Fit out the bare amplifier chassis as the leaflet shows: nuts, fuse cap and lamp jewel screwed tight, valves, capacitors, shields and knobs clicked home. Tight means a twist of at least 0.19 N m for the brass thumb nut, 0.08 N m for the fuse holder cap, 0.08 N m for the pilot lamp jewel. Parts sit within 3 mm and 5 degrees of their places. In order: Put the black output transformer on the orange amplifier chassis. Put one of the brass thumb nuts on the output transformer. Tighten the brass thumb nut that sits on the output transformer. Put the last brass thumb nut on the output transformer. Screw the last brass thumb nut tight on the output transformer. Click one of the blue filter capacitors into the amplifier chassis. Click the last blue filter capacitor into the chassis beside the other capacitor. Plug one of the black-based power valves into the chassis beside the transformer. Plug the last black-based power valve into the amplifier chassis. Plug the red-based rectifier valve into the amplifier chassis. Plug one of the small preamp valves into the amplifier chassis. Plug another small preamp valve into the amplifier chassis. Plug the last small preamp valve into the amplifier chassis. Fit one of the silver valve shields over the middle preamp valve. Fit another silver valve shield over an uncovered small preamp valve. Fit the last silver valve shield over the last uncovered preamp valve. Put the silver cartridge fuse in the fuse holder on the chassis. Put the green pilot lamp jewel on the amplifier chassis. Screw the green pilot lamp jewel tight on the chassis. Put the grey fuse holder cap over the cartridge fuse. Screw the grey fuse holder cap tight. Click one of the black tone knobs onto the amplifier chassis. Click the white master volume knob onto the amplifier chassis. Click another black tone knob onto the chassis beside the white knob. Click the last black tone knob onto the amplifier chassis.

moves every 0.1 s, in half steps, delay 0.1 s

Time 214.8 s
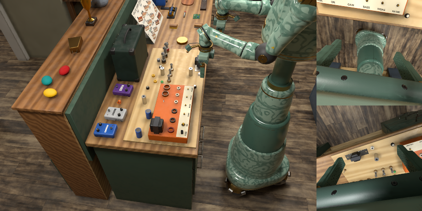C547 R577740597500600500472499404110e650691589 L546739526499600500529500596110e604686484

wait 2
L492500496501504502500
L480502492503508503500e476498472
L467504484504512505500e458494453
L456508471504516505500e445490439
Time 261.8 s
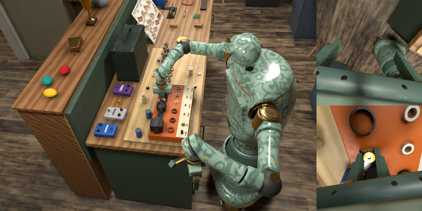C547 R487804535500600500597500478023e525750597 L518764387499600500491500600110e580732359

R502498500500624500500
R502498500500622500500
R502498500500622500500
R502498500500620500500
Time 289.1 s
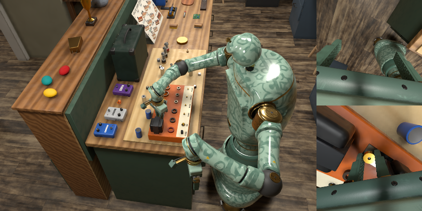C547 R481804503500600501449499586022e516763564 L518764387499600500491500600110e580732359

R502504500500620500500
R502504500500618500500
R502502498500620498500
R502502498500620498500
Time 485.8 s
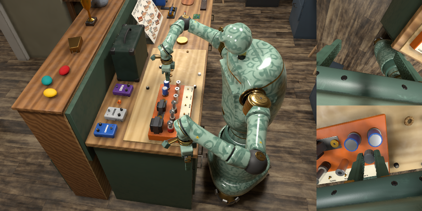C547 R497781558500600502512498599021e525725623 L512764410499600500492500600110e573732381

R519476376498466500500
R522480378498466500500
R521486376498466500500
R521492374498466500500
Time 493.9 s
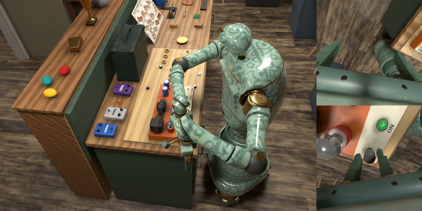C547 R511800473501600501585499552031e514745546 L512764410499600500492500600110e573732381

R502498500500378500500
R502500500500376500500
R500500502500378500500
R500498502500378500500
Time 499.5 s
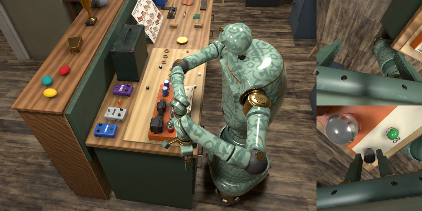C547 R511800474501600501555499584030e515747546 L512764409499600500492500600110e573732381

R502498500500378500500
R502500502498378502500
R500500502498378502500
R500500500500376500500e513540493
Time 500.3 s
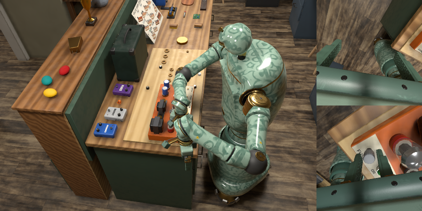C547 R510800475499600500406499535030e518761544 L512764410499600500493500600110e573732381

R502498500500476500500
R500500500500566500500
R500500500500614500500
R500500500500622500500
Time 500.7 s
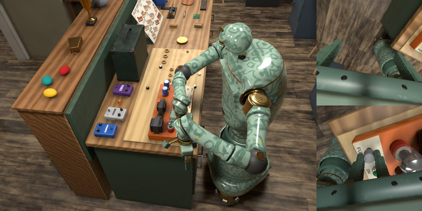C547 R511800475499600500407499536022e518758545 L512764410499600500493500600110e573732381

R500500500500626500500
R500500502500624500500
R500500500500624500500
R500500500500622500500
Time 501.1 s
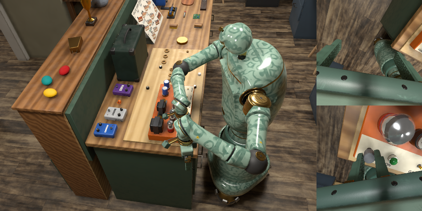C547 R511800474500600501471499596022e515751546 L512764410499600500492500600110e573732381

R500500500500622500500
R500500500500622500500
R498500500500622500500
R498500500500622500500
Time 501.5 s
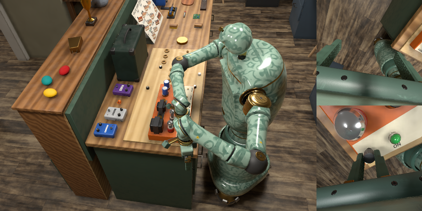C547 R512800474501600501557499582022e514743546 L512764410499600500492500600110e573732381

R498500500502622500500
R498500500502622500500
R498500500500622500500
R498500500500624500500
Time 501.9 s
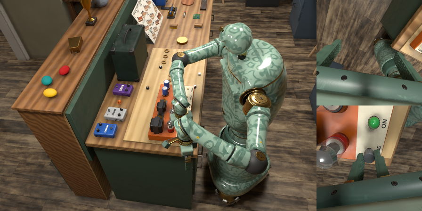C547 R511800473501600500600499507022e514735545 L512764410499600500493500600110e573732381

R498500500502622500500
R498500500502622500500
R498500500500622500500
R498500500500624502500
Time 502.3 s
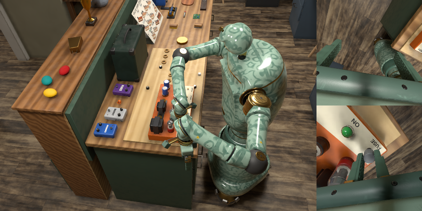C547 R510800473501600499568499427022e516727544 L512764410499600500492500600110e573732381

R498500500500624502500e507478495
R498500500500624500500e502492500
R498500500500620500500
R500500500500614500500
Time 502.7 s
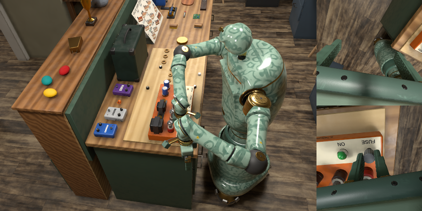C547 R510800474501600499485499401022e517723543 L512764410499600500493500600110e573732381

R498500500500574502500
hold
R498500500500504500500
hold
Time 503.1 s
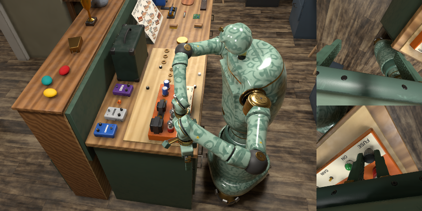C547 R510800474500600499444499417022e519718541 L512764410499600500492500600110e573732381

R500500500500492502514
R500500500500452502509
R502500500500410500500
R502498502500392500500
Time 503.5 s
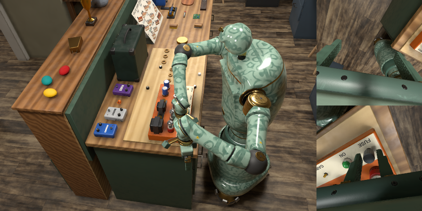C547 R510800474499600499464499407031e519719542 L512764409499600500493500600110e573732381

R502498502500388500500
R500500500500388500500
R500502500500386500500
R500500500500388500500
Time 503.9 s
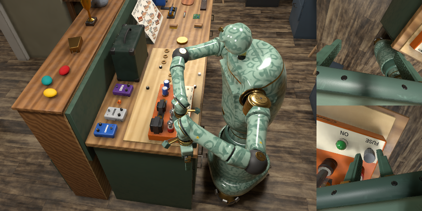C547 R510800473501600499544498410031e515728545 L512764410499600500493500600110e573732381

R500500502500388500500
R502500502500388502500
R502500500500388502500
R502498500500388500500
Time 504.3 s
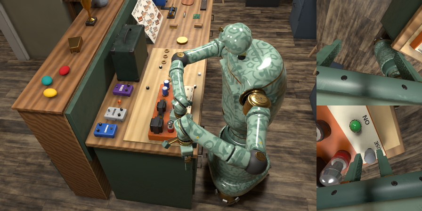C547 R511800473501600499596499471031e514736546 L512764410499600500493500600110e573732381

R500500500500388500500
R500500500500390502500
R500500500500390502500
R502500500500388500500
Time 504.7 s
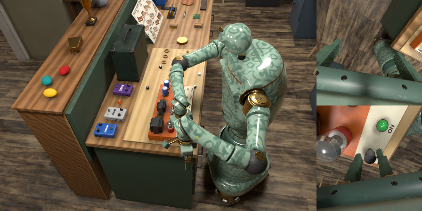C547 R511800473501600500587499550031e514743546 L512764410499600500492500600110e573732381

R502500500500388500500
R502500500500388500500
R500500500500388502500
R500498500500388502500
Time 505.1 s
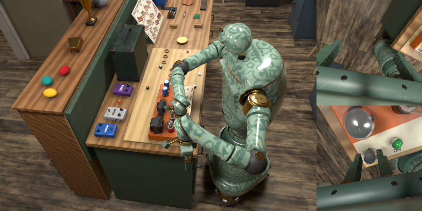C547 R511800474501600501522499598031e515749546 L512764410499600500493500600110e573732381

R502498500500404500480
R502498500500482500500e502510500
R500500500500566500500
R500500500500610500500
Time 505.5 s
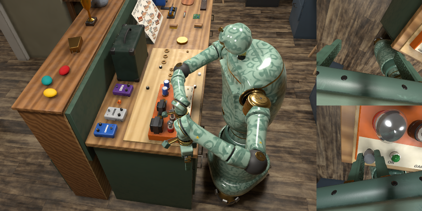C547 R511800474500600501485499599022e516754545 L512764410499600500493500600110e573732381

R500500500500622500500
R500500498500620500500
R500500498500620500500
R500500498500620500500
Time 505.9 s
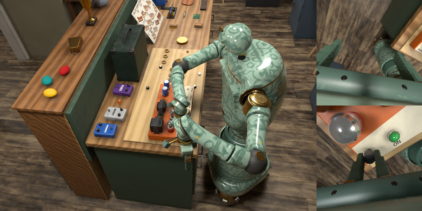C547 R511800474501600501565499576022e515747546 L512764410499600500493500600110e573732381

R500500498500622500500
R500500498500618500500
R500500498500618500500
R500500498500620500500
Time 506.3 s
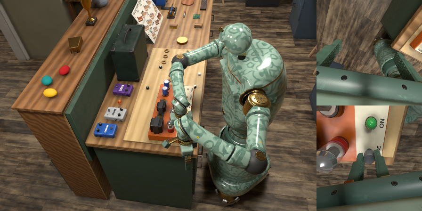C547 R511800473501600500600499499022e514739546 L512764410499600500493500600110e573732381

R500500498500620500500
R500500498500620500500
R498500498500620500500
R498500498500622500500
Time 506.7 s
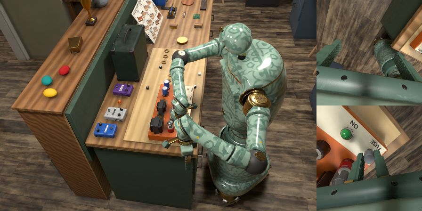C547 R511800473501600500564499423022e515732545 L512764410499600500492500600110e573732381

R498500498498620500500
R498500498498620502500
R498500500500622502500
R498500500500624500500
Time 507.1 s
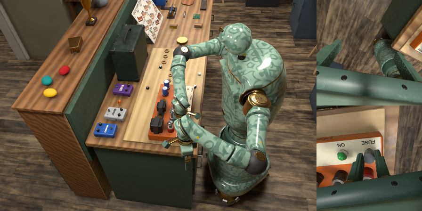C547 R510800474500600499483499401023e517724543 L512764410499600500492500600110e573732381

R500500500498612500500
R500500500498572500500
R500500500500528500500
hold
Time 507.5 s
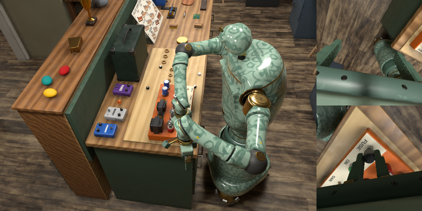C547 R510800474499600499428499431022e520717541 L512764410499600500492500600110e573732381

hold
R500498500500502500516
hold
hold
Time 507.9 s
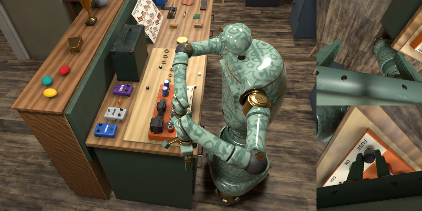C547 R510800474499600499427499432037e520717540 L512764410499600500493500600110e573732381

hold
R502494502
R502466502
R500436502500498500500
R494416513500490500500
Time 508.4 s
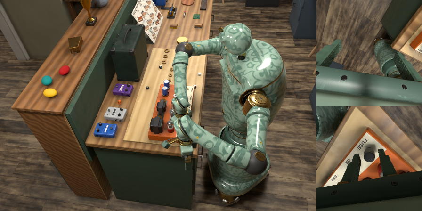C547 R510798474499600499427499432038e520715541 L512764409499600500493500600110e573732381

R486412531500478500505
R470430567500456500500
R457456596500436500500
R447480616502424500500
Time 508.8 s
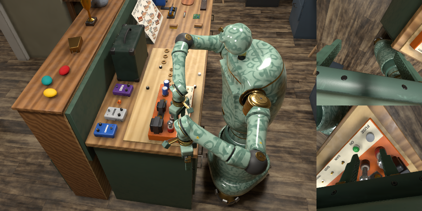C547 R507781481499600499439498421043e519707551 L512764409499600500493500600110e573732381

R443494621502418500500
R449500618502418500500
R451500617502418500500
R449500619502418500500
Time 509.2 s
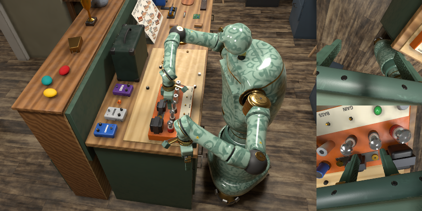C547 R495778504500600498492498400043e513712575 L512764410499600500493500600110e573732381

R446504624502416500500
R446514622502416500500
R443526621502418500500
R445534618502420500500
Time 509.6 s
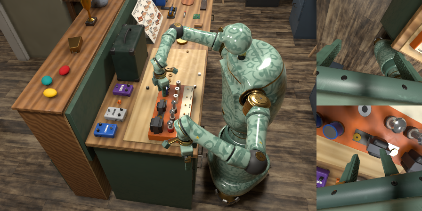C547 R485779529500600498550498413043e513722597 L512764410499600500493500600110e573732381

R446536622502418502500
R449536619502420502500
R452538613502422502500
R455558604502428500500
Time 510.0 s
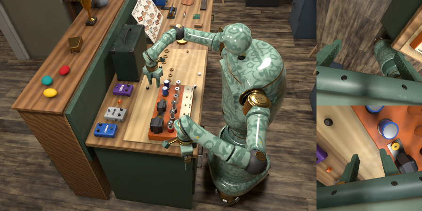C547 R474786553501600499590499455043e517734612 L512764410499600500493500600110e573732381

R457576598502434500500
R461584587500442502500
R468580577500448502500
R478566555502462502500
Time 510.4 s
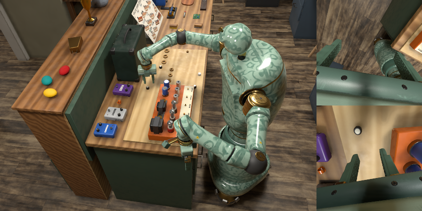C547 R465800574502600499600498503043e521747619 L512764410499600500493500600110e573732381

R486554531502478502500
R492536512
R496520503500498502500
hold
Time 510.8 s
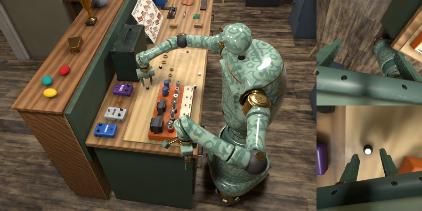C547 R461811582502600500598498522043e523754619 L512764410499600500492500600110e573732381

hold
hold
R500520500
R498538500498500502500
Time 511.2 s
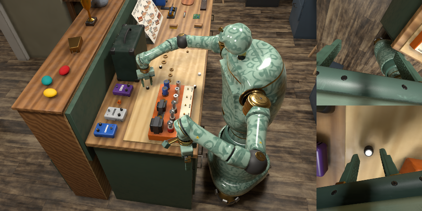C547 R461812582501600500598499522043e523754619 L512764410499600500493500600110e573732381

R498534500
R500514500
R502504500500500500500
hold
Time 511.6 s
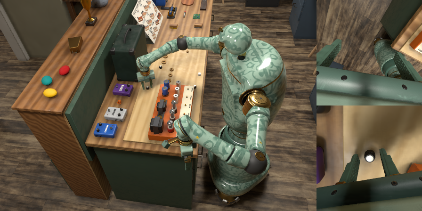C547 R461818582500600500598500522043e523757618 L512764410499600500493500600110e573732381

hold
R500498500500500500467
hold
hold
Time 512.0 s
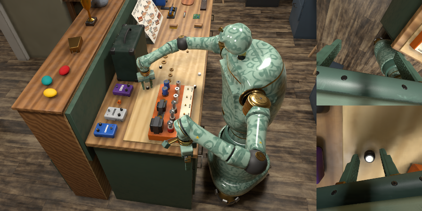C547 R461818582500600500598500522028e523757618 L512764410499600500493500600110e573732381

hold
hold
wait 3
R509472492500492500500
R519442482500482500500
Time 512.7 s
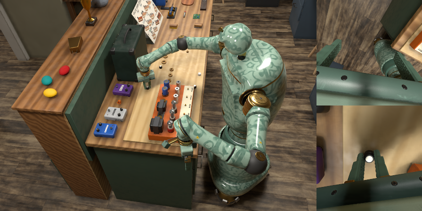C547 R461818582500600500597500523021e523757618 L512764410499600500492500600110e573732381

R532416474500468500500
R542406464500458498500
R545398459500450498500
R548406454500446498500
